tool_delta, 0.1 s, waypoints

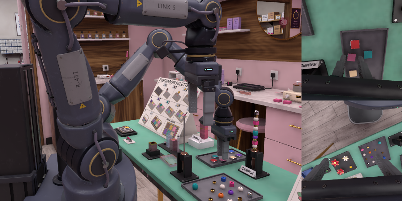R 111 158 640, 0 100 0, -12 0 99, 110. L 265 415 1019, 0 100 0, -26 0 97, 28. Base. Camera 451, 0 19 98, 100 2 0

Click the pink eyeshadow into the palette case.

R500500500 L499499512 B501500500
